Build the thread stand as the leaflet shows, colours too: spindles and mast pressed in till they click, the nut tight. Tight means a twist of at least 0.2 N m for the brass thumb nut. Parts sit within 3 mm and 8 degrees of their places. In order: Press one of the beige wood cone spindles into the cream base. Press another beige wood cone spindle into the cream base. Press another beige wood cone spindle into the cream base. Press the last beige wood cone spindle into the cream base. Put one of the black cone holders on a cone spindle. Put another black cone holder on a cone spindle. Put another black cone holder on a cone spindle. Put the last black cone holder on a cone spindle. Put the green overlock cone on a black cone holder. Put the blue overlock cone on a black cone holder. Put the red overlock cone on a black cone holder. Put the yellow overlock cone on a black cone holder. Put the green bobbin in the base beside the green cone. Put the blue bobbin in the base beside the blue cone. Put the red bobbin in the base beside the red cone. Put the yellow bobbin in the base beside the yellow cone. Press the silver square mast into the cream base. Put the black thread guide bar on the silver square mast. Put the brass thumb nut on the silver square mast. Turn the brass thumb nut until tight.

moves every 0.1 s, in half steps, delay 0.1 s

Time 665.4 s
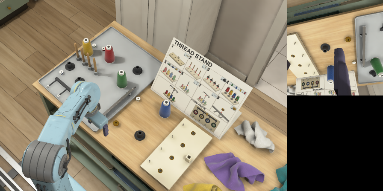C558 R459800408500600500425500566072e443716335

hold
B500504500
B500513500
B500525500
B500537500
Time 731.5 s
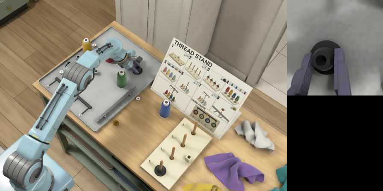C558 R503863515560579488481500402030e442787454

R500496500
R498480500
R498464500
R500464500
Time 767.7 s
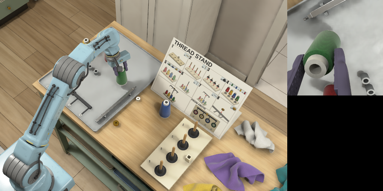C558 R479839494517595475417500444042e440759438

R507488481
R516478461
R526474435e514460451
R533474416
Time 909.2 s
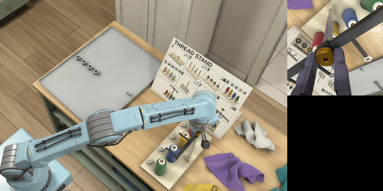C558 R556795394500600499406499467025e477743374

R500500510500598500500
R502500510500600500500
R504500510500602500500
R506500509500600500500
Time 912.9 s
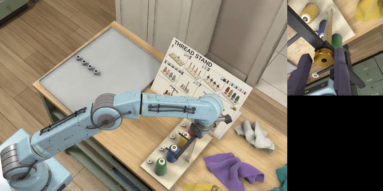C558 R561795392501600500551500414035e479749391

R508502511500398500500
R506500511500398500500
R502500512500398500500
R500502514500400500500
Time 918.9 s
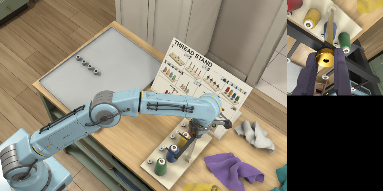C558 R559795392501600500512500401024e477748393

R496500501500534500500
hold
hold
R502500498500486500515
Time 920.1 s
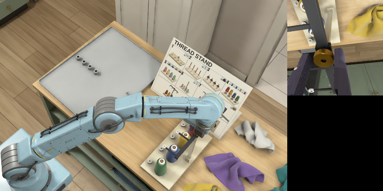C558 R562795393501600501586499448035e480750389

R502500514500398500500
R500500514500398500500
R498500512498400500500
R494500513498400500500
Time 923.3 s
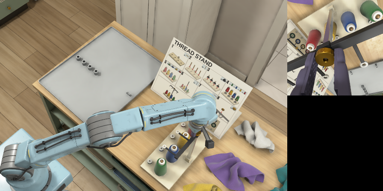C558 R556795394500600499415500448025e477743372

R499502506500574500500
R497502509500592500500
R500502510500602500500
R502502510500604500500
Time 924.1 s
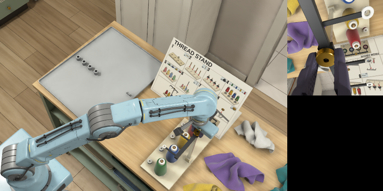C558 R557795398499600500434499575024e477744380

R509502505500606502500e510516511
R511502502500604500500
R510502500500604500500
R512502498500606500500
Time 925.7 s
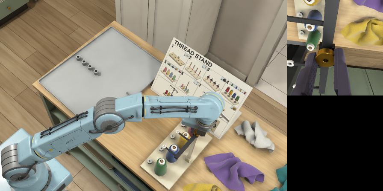C558 R562795394501600501594499466025e480751388

R497500494500550500500
R495500495500564500500
R493500495500566500500
R496500499500542500500
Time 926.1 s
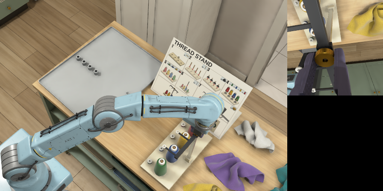C558 R561796393501600500575499434026e480750390

hold
hold
R498500498500522500500
R495500497500546500500
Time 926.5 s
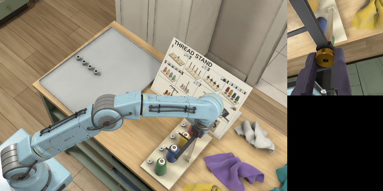C558 R561796393501600500565500424025e479749391

R493500497500556500500
R493500497500564500500
R494500499500564500500
R494500501500560500500e493492507
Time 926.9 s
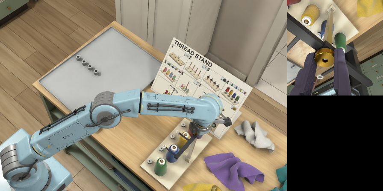C558 R560796392501600500526500403027e478748393

R494500501500550500500
R496500501500538500500
R498500500500522498500
hold
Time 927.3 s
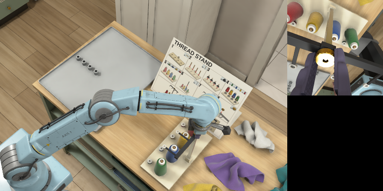C558 R559796392501600500492500400025e477747394

hold
hold
R498500500500524500500
R494500501500544500500
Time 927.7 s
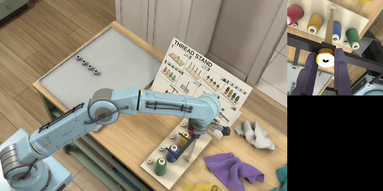C558 R558796392501600500488500401025e476747395

R496500501500534500500
hold
hold
hold
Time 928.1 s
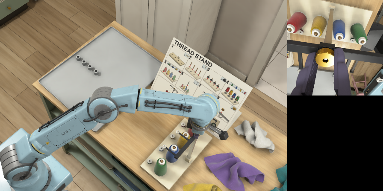C558 R558796392501600500470500405025e476747396

R500500500500502500515
hold
hold
hold
hold
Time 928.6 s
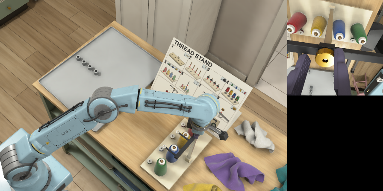C558 R558796392501600500469500405040e476747396

hold
R500490498
R499470496
R485454492500494500500
R462452490498486500500
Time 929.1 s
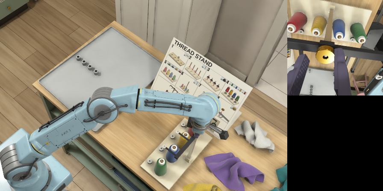C558 R558793392501600500469500405040e476746396

R440456490500478500500
R425466488500470500500
R420474485500468502500
R423480486500470502500
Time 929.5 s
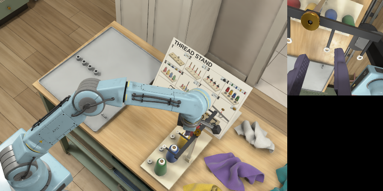C558 R546783389502600499485500401040e464733396

R431482487500472500500
R440484490498476500500
R454488493498482502500
R471492495500488502500
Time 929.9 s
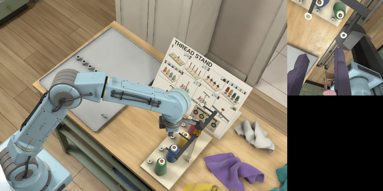C558 R530779387502600500506499400040e449720395

R483494497500494500500
R494498499500498500500
hold
hold
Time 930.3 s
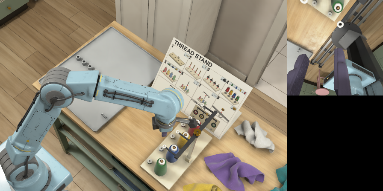C558 R526778386501600500512499401040e445717393

hold
hold
hold
hold
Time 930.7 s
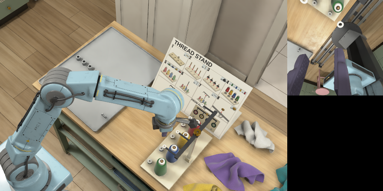C558 R526778386501600500512499401040e445717393

hold
hold
hold
hold
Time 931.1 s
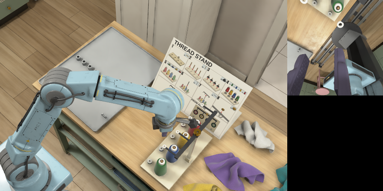C558 R526778386501600500512500401040e445717393

done
